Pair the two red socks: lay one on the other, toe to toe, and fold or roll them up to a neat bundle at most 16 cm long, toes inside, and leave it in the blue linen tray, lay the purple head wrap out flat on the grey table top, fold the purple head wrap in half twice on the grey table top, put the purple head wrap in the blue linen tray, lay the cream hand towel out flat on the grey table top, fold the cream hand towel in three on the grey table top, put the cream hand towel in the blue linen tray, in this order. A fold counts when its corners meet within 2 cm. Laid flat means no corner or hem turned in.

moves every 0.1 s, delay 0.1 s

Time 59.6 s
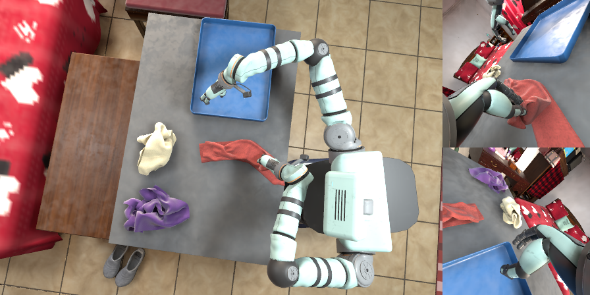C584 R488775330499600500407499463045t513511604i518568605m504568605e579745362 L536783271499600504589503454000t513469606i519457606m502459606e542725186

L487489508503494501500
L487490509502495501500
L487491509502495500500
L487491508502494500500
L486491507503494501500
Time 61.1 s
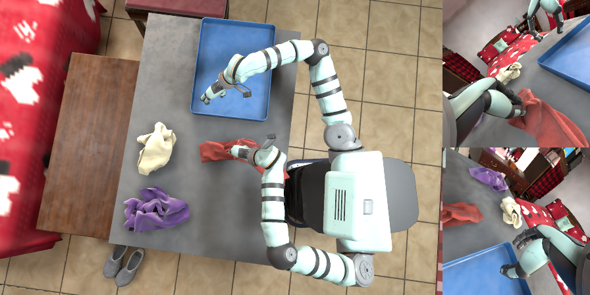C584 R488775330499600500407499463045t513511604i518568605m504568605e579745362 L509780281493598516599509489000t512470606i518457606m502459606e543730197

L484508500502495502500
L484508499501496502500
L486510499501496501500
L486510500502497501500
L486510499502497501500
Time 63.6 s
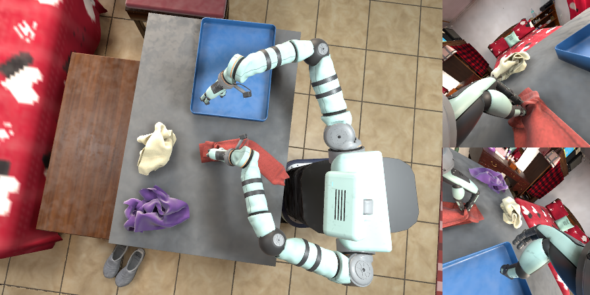C584 R488775330499600500407499463045t513511604i518568605m504568605e579745362 L488799281486597519599514504000t511470606i518457606m502459606e539747203

Lt501513499i500484500m502482500
Lt501516499i499482499m501483499
Lt500512500i499489500m502491500
Lt500504500i500496500m501497500
hold
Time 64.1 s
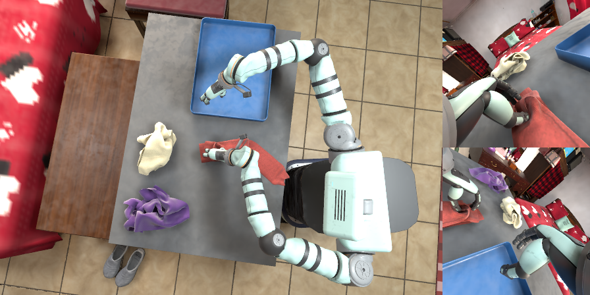C584 R488775330499600500407499463045t513511604i518568605m504568605e579745362 L488799281486597519599514504030t513482604i518439605m503439605e539747203

Li500501500m500501500
Li500501500
L501494498
L499486498500501499500
L501477497500504498500
L506470494499507497500
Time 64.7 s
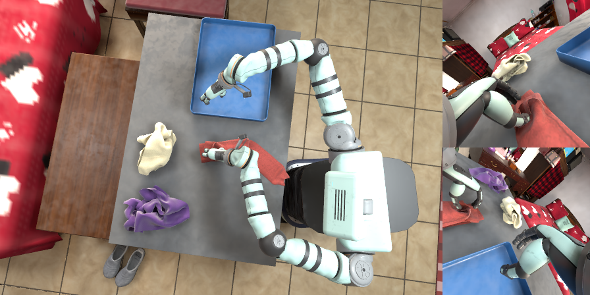C584 R488775330499600500407499463045t513511604i518568605m504568605e579745362 L487795281487597519599512503030t513482604i518439605m504439605e539746203

R501498499 L514470489498509497500
L523476486498510497500
L529482485497510497500
L532486485496509498500
L533489485496509498500e502485482
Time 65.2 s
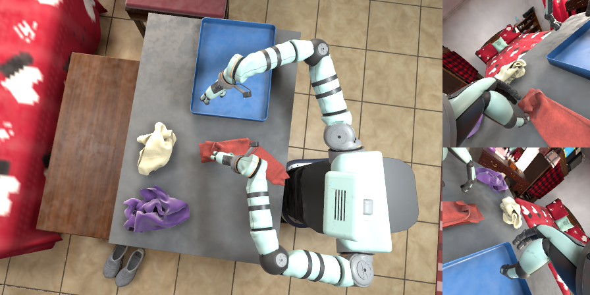C584 R488775330499600500407499463045t513511604i518568605m504568605e579745362 L498783275495598517599508485030t513482604i518439605m504439605e538737192

L534491485496510498500
L535493486496510499500
L535494486496510499500
L536497486496510499500
L536500487496511499500
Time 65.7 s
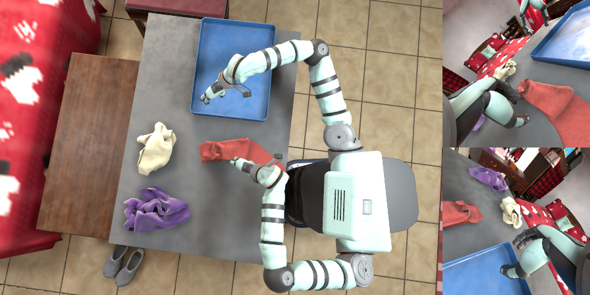C584 R488775330499600500407499463045t513511604i518568605m504568605e579745362 L516779268499599511594505466030t513482604i518439605m504439605e540729181

L536502488496511499500
L536504489496511499500
L535506489496510500500
L536509489496510500500
L535511491497510500500
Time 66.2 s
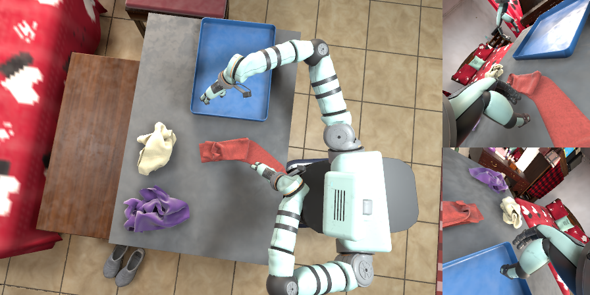C584 R488775330499600500407499463045t513511604i518568605m504568605e579745362 L536782262499600504585503448030t513482604i518439605m504439605e542726176

L531511492497509500500
L525510493498507500500
L518508495498505500500
L511504497499503500500
hold
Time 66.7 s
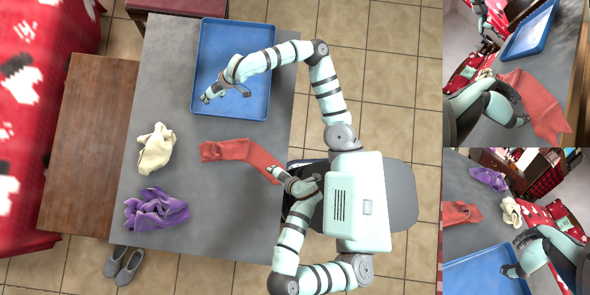C584 R488775330499600500407499463045t513511604i518568605m504568605e579745362 L549788259499600500577501437030t513482604i518439605m504439605e542725177

hold
L501499499
hold
L503502499t500499500i500501500
L506506500t500494499i500504499m500502499
L508513500t500499500i500501500m499500500
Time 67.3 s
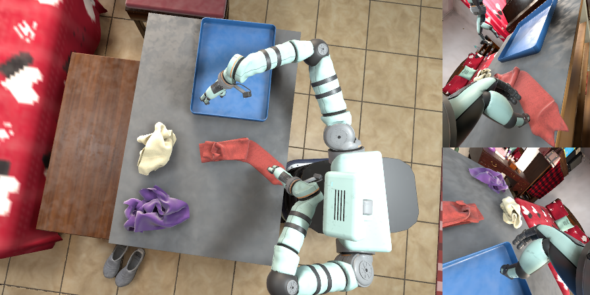C584 R488775330499600500407499463045t513511604i518568605m504568605e579745362 L550789259499600500577501436030t513482604i518440605m504439605e542725177

L509519499t500496500i500503500m500502500
L508522499499500499500t500501501i500500501
L505522499t500498500i500501500m500501500
L502518499t500501500i500499500
L501512499t500501500
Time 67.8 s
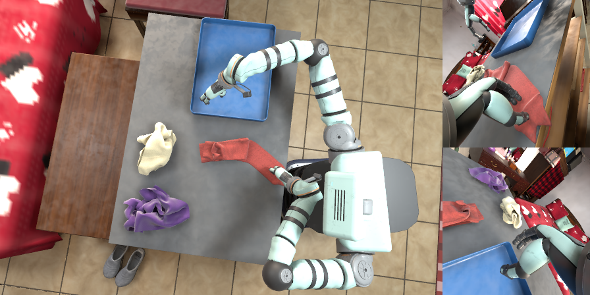C584 R488775330499600500407499463045t513511604i518568605m504568605e579745362 L553801259500600499577499437024t513479605i518442605m503441605e540731182

L501506498
hold
hold
hold
L501499500
L501501499
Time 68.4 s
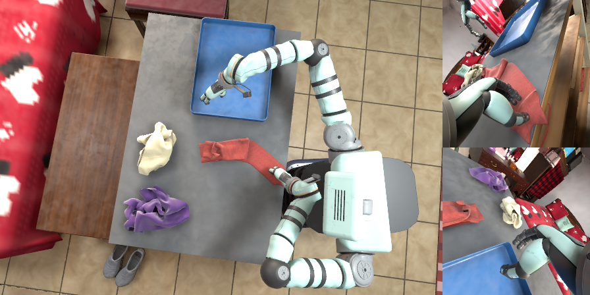C584 R488775330499600500407499463045t513511604i518568605m504568605e579745362 L553804259500600499577499436026t513480605i518441605m503441605e538733183

L501501499
L501501499
L501501499
L501501499
Lm500500501
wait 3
L502502499
Lt500495500i500504500m500505500
L501501499
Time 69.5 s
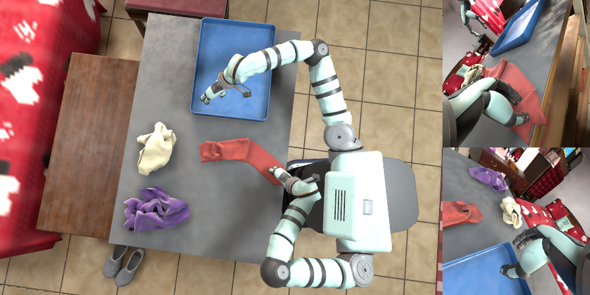C584 R488775330499600500407499463045t513511604i518568605m504568605e579745362 L553804259499600499577500437026t513480605i518442605m503442605e538734184

Lt500495500i500505500m500505500
Lt500495500i500505500m500505500
Lt500495500i500505500m500505500
Lt500495500i500505500m500505500
Lt500494500i500505500m500505500
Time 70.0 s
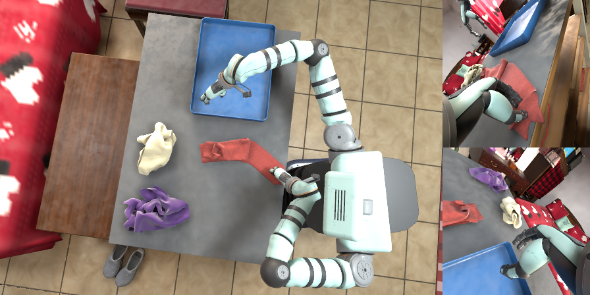C584 R488775330499600500407499463045t513511604i518568605m504568605e579745362 L553804259500600499577500436014t512474605i518448605m503449605e538734183

Lt500494500i500505500m500505500
Lt500494500i500505500m500505500
Lt500493499i500505500m500505500
L501501499t501493500i500506500m500505500
Lt501492499i500506499m500506500
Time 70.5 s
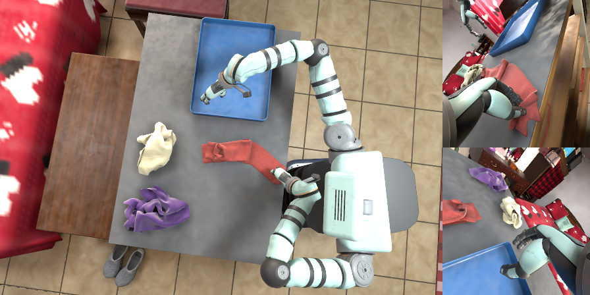C584 R488775330499600500407499463045t513511604i518568605m504568605e579745362 L553804259500600499577500436001t512469605i518454606m503455606e538734183

Lt501497499i500507498m500506499
Lt501492498i500504499m500502499
Lt501487497i499507498m501503498
Lt502482495i499509497m501504498
Lm501505497
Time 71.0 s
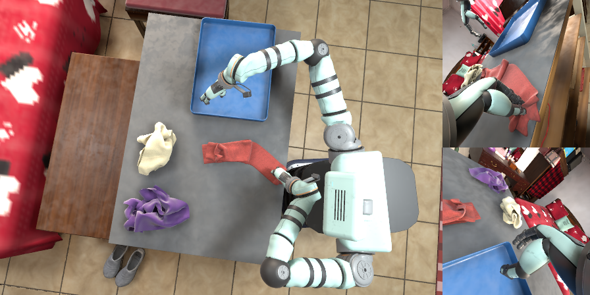C584 R488775330499600500407499463045t513511604i518568605m504568605e579745362 L553804259500600499577500436000t512468606i518456606m503458606e538734183

L501499499t502475491i498515494m501509496
L500494500t504466485i497521490m501512494
L498488501t504466484
L496483502501499501500t504466484i497522489
L495481504
L494482505501498500500t504466484
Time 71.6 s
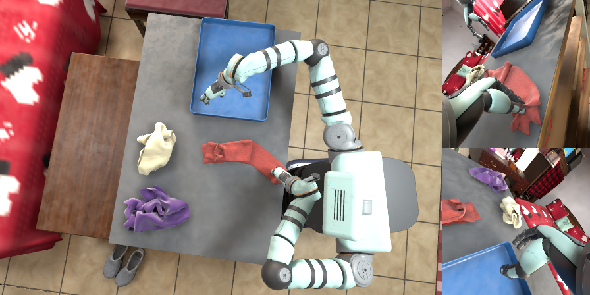C584 R488775330499600500407499463045t513511604i518568605m504568605e579745362 L552800260499600499578500437000t512466606i518456606m503459606e539731182

L492483506501497500500
L491483506501497500500
L491484507501496500500
L490485508502495500500
L489486509502494500500
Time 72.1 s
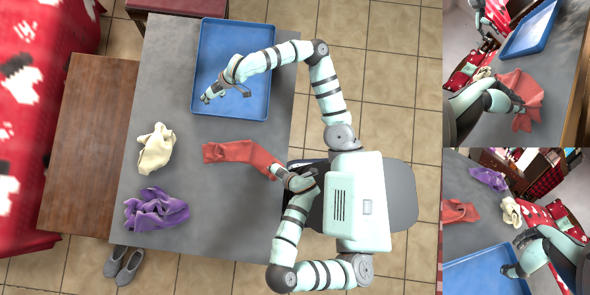C584 R488775330499600500407499463045t513511604i518568605m504568605e579745362 L547791263500600501581501441000t513466606i519456606m503459606e542726182

L489487509502494500500
L489488509502494500500
L488488508502493500500
L487488508502493500500
L487488509502494500500
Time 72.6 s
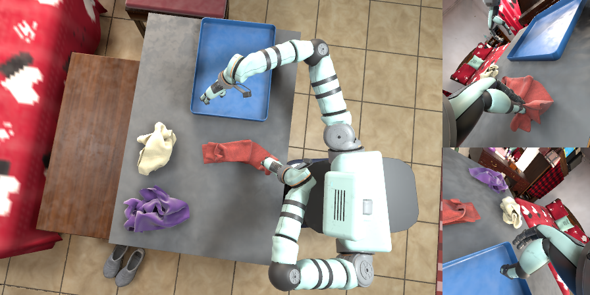C584 R488775330499600500407499463045t513511604i518568605m504568605e579745362 L540784269500600504587502452000t513466606i519456606m503459606e543724185

L487488509502494500500
L488489509502494500500
L488490509502493501500
L486490508502493501500
L485491508503493500500
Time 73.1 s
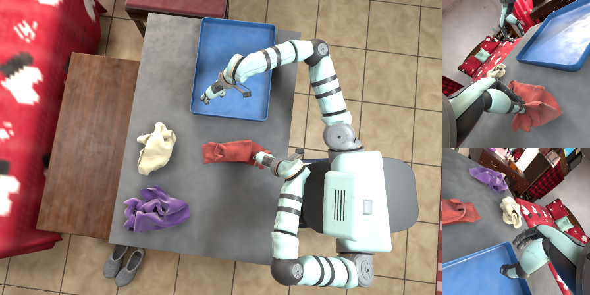C584 R488775330499600500407499463045t513511604i518568605m504568605e579745362 L532779274500600507593503463000t513466606i519457606m503459606e545722189

L484493507503493500500
L483496505503493500500
L484499504503493501500
L483501503503493501500
L482503502503493501500
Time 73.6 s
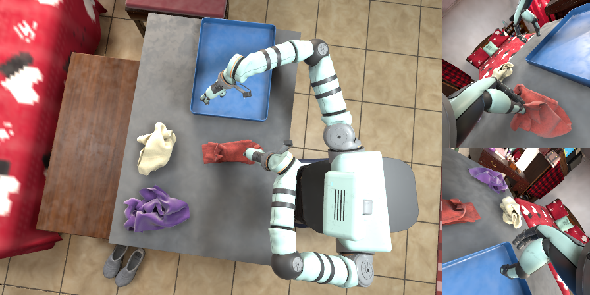C584 R488775330499600500407499463045t513511604i518568605m504568605e579745362 L522777278499599512597504476000t513466606i519457606m503459606e545723193

L483504502503493501500
L483505502503493501500
L483506501503493501500
L484506500503494502500
L484507500502495502500
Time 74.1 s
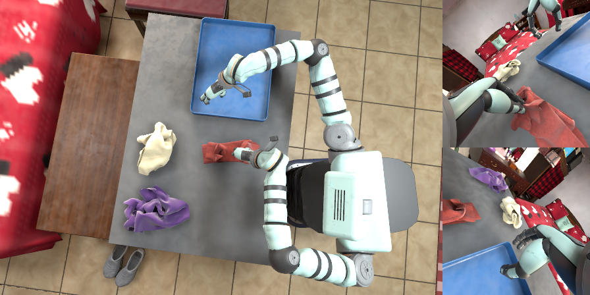C584 R488775330499600500407499463045t513511604i518568605m504568605e579745362 L512780279496599516599506490000t513466606i519457606m503459606e544727196

L484507500502496501500
L485508500502496501500
L485509499501496501500
L486510499501497501500
L487511500501497501500
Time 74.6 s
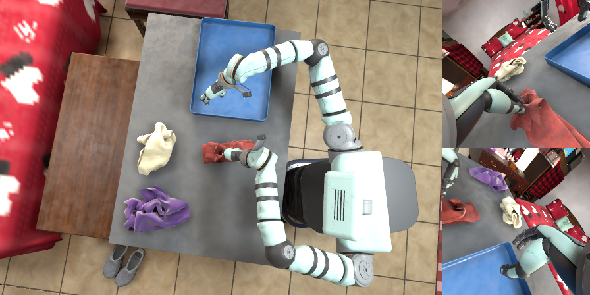C584 R488775330499600500407499463045t513511604i518568605m504568605e579745362 L503785280493598519600507498000t513466606i519457606m503459606e542732198

L488512500501497501500
L489513499501498501500
L490513499501498501500
L491512499
L492510498500499501500
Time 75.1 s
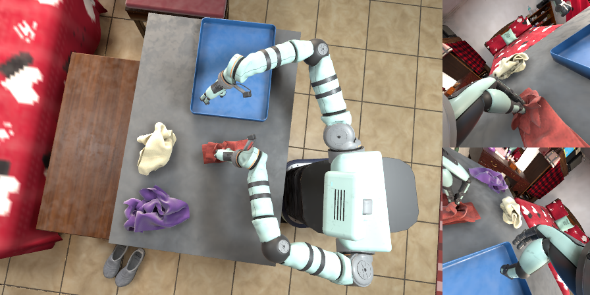C584 R488775330499600500407499463045t513511604i518568605m504568605e579745362 L495793280491598520600508503000t513466606i519457606m503459606e540739200

L495507498
L498503499
hold
hold
hold
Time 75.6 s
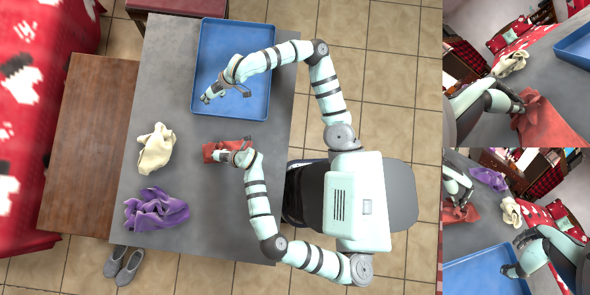C584 R488775330499600500407499463045t513511604i518568605m504568605e579745362 L492797280490598519600509504000t513466606i519457606m503459606e539742201

L501501499
L500503499
L500503499
L500503499
hold
hold
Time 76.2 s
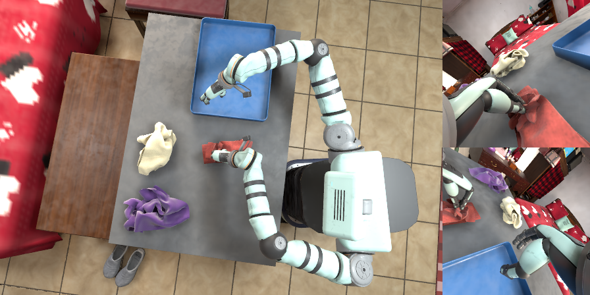C584 R488775330499600500407499463045t513511604i518568605m504568605e579745362 L492799280490598519600509504000t513466606i519457606m503459606e539743201

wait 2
Rt500497500i500502500m500503500 Lt503470487i497518492m501508495
Lt501487495i498505497m501498498
Rm500502500 Lt500507499i499489501m501487500
Lt501514499i500485500m501483500
Lt501516498i500482500m502485500
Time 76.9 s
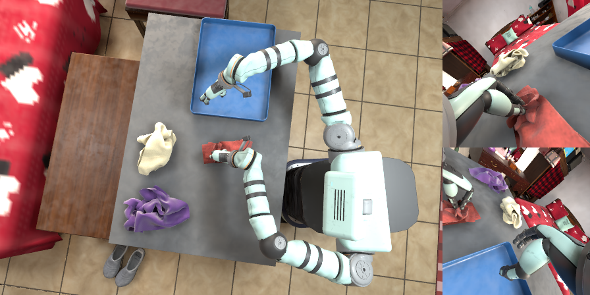C584 R488775330499600500407499463050t513508604i518570605m504571605e579745362 L492799280490598519600509504002t512468605i517454606m503453605e539743201

Li500486498m501490499
Lt500505499i500494498m501496499
Lt500501500i500500499m500499500
hold
hold
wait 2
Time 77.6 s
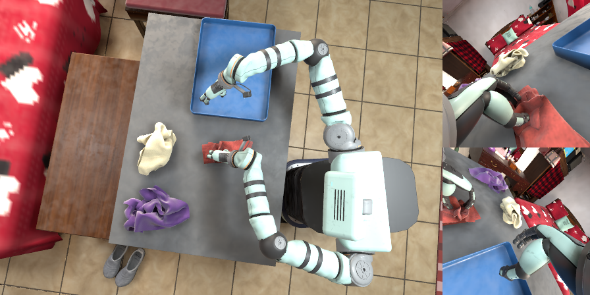C584 R488775330499600500407499463050t513508604i518570605m504571605e579745362 L492799280490598519600509504028t513481604i518441605m504441605e539743201

R502498499 L501493499
R503498500 L501484498501501500500
R506498500 L502475495501502500500
R510498499 L503468490500504500500
R512498497 L505468482499504499500
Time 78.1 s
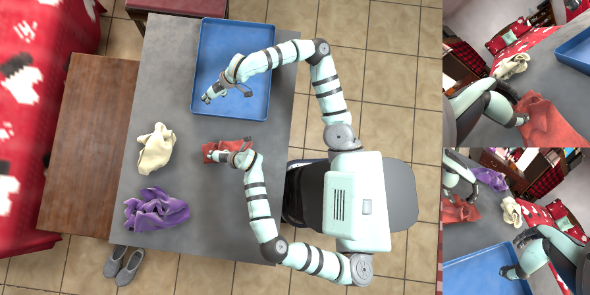C584 R490775330499600500407499463050t513508604i518570605m504571605e580745362 L492792278491597520600509502028t513481604i518441605m504441605e539740199

R512499494500501500500 L507474473497504498500
R511501491499502500500 L509480467496503498500
R511501490500502500500 L509483464496503499500e502484469
R512500490500502500500 L509486463496503498500
R513500489500503500500 L510487463496502498500
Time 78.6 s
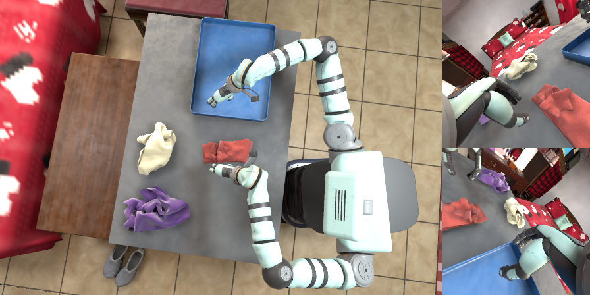C584 R496775327498600500406498466050t513508604i518570605m504571605e585742363 L496779262494599516600507494028t513481604i518441605m504441605e540730184

R512502488500503500500 L510490463495502498500
R511502488500503500500 L508489463495502498500
R513502487500503499500 L507488463496501498500
R516502485500503499500 L507488463496501498500
R517503483500503500500 L507488462496501499500
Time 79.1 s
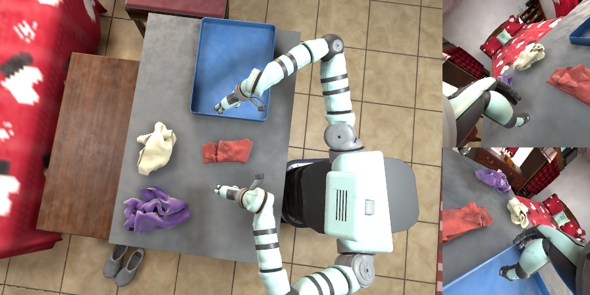C584 R502778320498600500404499472050t513508604i518570605m504571605e589740364 L500774242497600509599504490028t513481604i518441605m504441605e543725165

R517505482499503500500 L506489462496501499500
R517506480500503500500 L505490462497501498500
R518507478500504500500 L504491461497501498500
R518507477500504500500 L504491462497501499500
R518507477500504500500 L504492464497501499500
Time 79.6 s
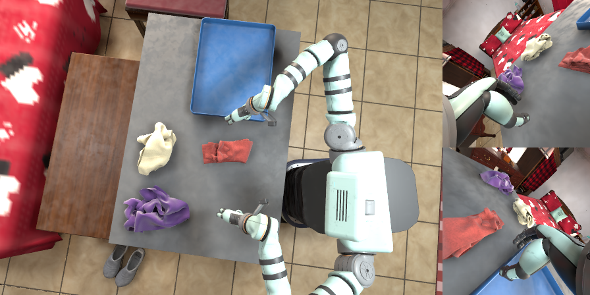C584 R512782310498600500402498479050t513508604i518570605m504571605e592739364 L503769222499600503599502488028t513481604i518441605m504441605e550723148

R515506480 L503495470497500499500
R511503486500502500500 L502497479
R507501492 L501497488
hold
hold
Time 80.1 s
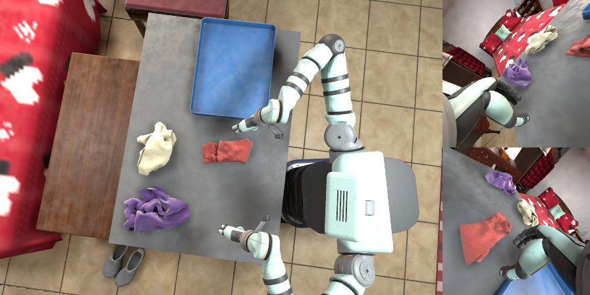C584 R518785302498600500402498483050t513508604i518570605m504571605e590740364 L504767210499600500599501487028t513481604i518441605m504441605e556724137

L502499500
hold
R501499496500501499500t500502500i499499500
R501500491500503499500t500507500i499496500m500498500
R501503485500505500500t500503500i500497500
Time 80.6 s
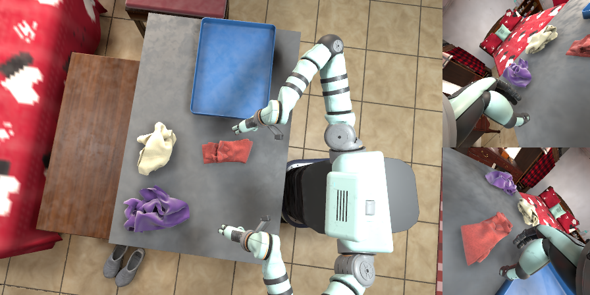C584 R518785301499600500401499484049t513509604i518570605m504571605e589740364 L504767210500600500599500487028t513481604i518441605m504441605e556724137

R502505480499508500500t500503500i500498500m500499500
R502507478499509500500t500499500m500498500
R502509478500509500500
R502512480500509500500
R502514482500509501500
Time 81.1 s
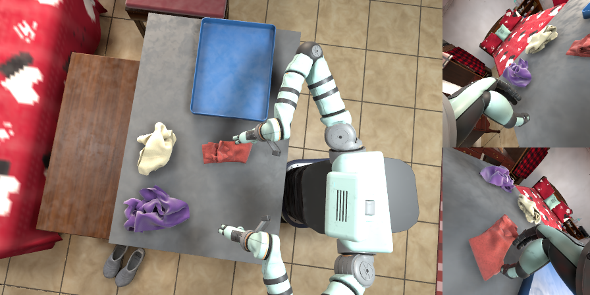C584 R519790291499600499400499500044t513512604i518567605m504568605e573746360 L504767210500600500599500487028t513481604i518441605m504441605e556724137

R503515485500508501500
R504516488500507500500e478507488
R503515492500506500500 Le499502501
R502510495500504500500
R503504498
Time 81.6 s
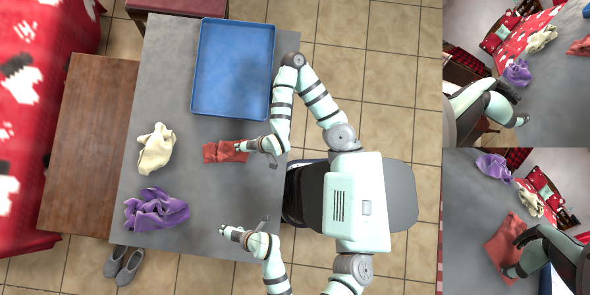C584 R519799284498600499401498513044t513511604i518567605m504568605e561751354 L504767210500600500599500487028t513481604i518441605m504441605e556725137

hold
hold
hold
hold
hold
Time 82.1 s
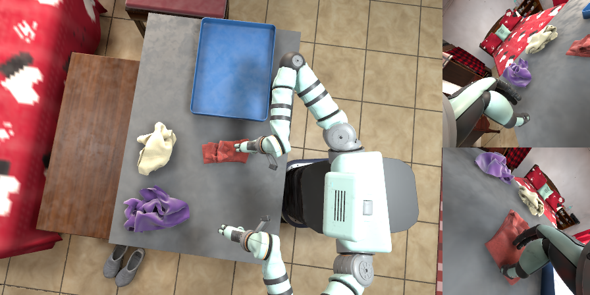C584 R520800284498600499401498514044t513511604i518567605m504568605e560751354 L504767210500600500599500487028t513481604i518441605m504441605e556724137

R501499499
R501501499e496510499
R501503499e495518499
R502504499501500500500e494523499
R502504499e494526498
R502505499e495529498
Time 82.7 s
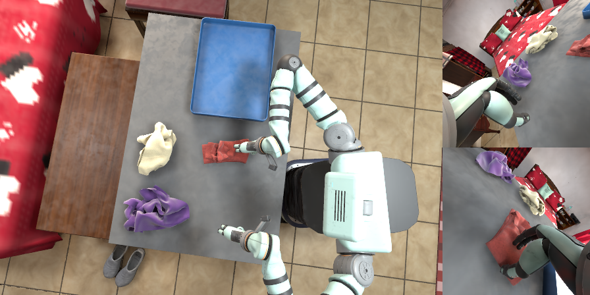C584 R520801284499600500401499514044t513511604i518567605m504568605e558757354 L504767210500600500599500487028t513481604i518441605m504441605e557724137

R502504499e496528498
R502504500e496528497
R501504500e497526497
R501503500e498519497
hold
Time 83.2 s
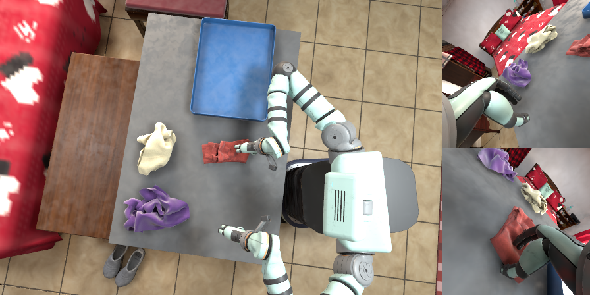C584 R520805284499600500401499514044t513511604i518567605m504568605e557771353 L504767210500600500599500487028t513481604i518441605m504441605e556724137

R502500500
Ri500501500
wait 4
R501500499
hold
R501500500
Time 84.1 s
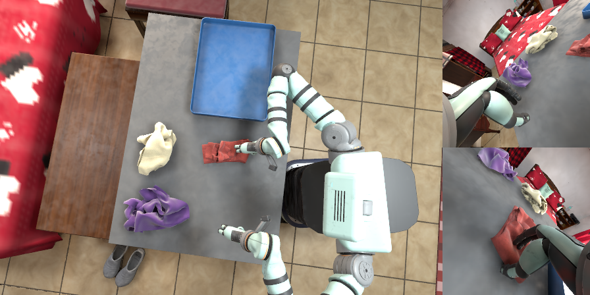C584 R520805284498600500401498514044t513511604i518568605m504568605e557773352 L504767210500600500599500487028t513481604i518441605m504441605e556724137

hold
Ri500500501m500500501
R501501499
hold
R501500500i501500500
hold
hold
Rm499501500
Ri500501500
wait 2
R500501500500500500500t500505500i500495500m500495500
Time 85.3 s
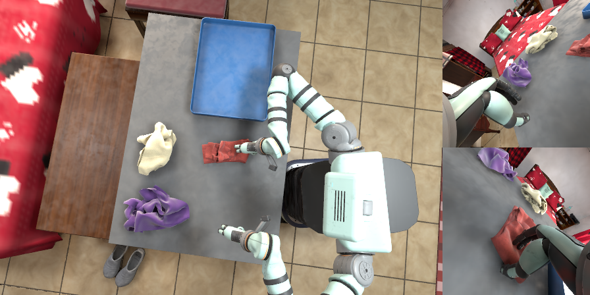C584 R520805284498600501401498514044t513511604i518568606m503568605e557773352 L504767210500600500599500487028t513481604i518441605m504441605e556724137

R499501500500500501500
R498500500500500501500i500495500m500495500
R498500500500500501500t500504500i500494500m500495500
R498501500500500501500t500504500i500494500m500495500
R498501499500500501500i500494500m500495500
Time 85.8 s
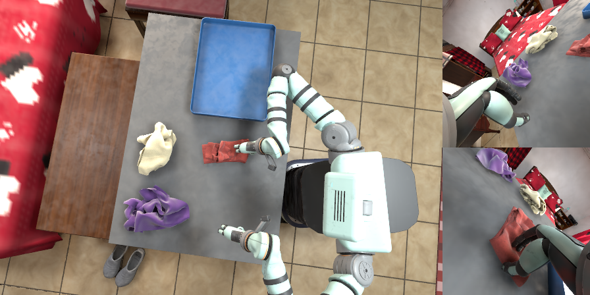C584 R519805284495600501401495514032t513517604i518561606m503561605e557774352 L504767210500600500599500487028t513481604i518441605m504441605e556724137

R498500499500500502500t500504500i500494500m500496500
R498500500t500504500i500494499m500496500
R498501500501500501500t500504500i500494499m500496500
R498501499501500502500t500504500i500494500m500496501
Rt500505500m500496501
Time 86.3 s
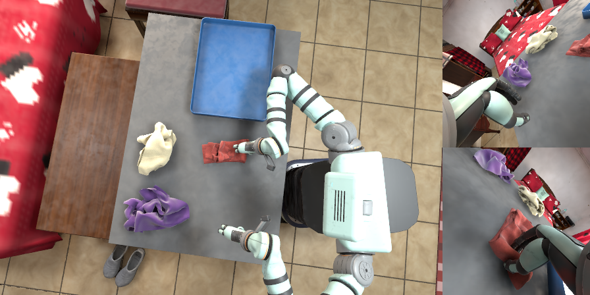C584 R517806284492600501401492514021t512521605i518554605m503554605e557775352 L504767210500600500599500487028t513481604i518441605m504441605e556724137

R500500500t500505500i500495500m500496501
Rt501505500i500493500m500495500
R501501499t501506500m500494500
Rt501507500i500493500m500494500
Rt501508499i500491498m500494499
